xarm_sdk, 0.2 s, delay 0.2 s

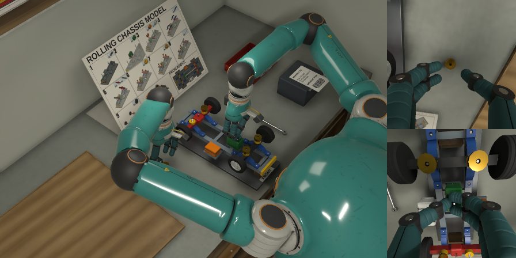R 391 -56 107, 0 0 -100, -8 100 0, 0, tips 0 -9 144, 12 4 143, -12 4 143. L 520 122 58, 0 0 -100, -22 97 0, 29, tips 0 23 145, 12 -23 147, -12 -23 147. Base. Camera -257 808 1315, 46 -49 -74, -73 -68 -1
right.set_servo_cartesian([390.6, -55.9, 106.6, -180.0, 0.2, -175.5])
right.set_gripper_position(0)
right.move_thumb(0.0, -8.6, 143.6)
right.move_index(11.5, 3.8, 143.0)
right.move_middle(-11.5, 3.7, 143.1)
left.set_servo_cartesian([519.6, 122.5, 57.6, -180.0, 0.0, -167.1])
left.set_gripper_position(198)
left.move_thumb(0.0, 23.5, 145.2)
left.move_index(11.5, -22.9, 146.9)
left.move_middle(-11.5, -23.2, 146.8)
base.move(0.0, 0.0, 0.0)

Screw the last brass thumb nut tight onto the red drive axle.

right.set_servo_cartesian([390.1, -53.6, 100.0, -180.3, -0.1, -175.4])
right.move_thumb(0.0, -3.5, 141.7)
right.move_index(11.5, 5.6, 144.3)
right.move_middle(-11.5, 5.7, 144.3)
left.set_servo_cartesian([520.2, 122.8, 43.3, -179.9, -0.1, -166.5])
left.set_gripper_position(197)
left.move_thumb(0.0, 23.2, 145.1)
left.move_index(11.5, -23.6, 146.6)
left.move_middle(-11.5, -23.6, 146.2)
base.move(0.0, -0.2, 0.0)
